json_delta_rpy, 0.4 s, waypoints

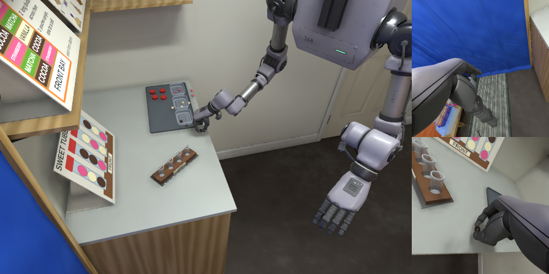R 298 -403 50, 0 0 -100, 61 -79 0, 3, tips 14 33 124, 21 58 126, 5 44 66, -12 42 59, -27 39 54. L 457 313 314, 0 0 -100, -100 0 0, 96, tips 15 12 123, 26 -105 124, 5 -106 125, -16 -106 122, -40 -102 103. Base. Camera 1023 394 1040, -50 -52 -70, -72 69 0

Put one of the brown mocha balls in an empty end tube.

{"right": {"position": {"x": 10.9, "y": 2.3, "z": 15.7}, "grip": 0.00, "thumb": {"thumb_x": 1.5, "thumb_y": 6.2, "thumb_z": -1.6}, "index": {"index_x": -1.0, "index_y": -5.7, "index_z": -2.0}, "middle": {"middle_x": 0.0, "middle_y": 0.0, "middle_z": 0.3}, "ring": {"ring_x": 0.0, "ring_y": 0.0, "ring_z": -0.5}, "little": {"little_x": 0.1, "little_y": 0.0, "little_z": -0.1}}, "base": {"forward": 0.0, "left": -0.1, "turn_left": 0.0}}
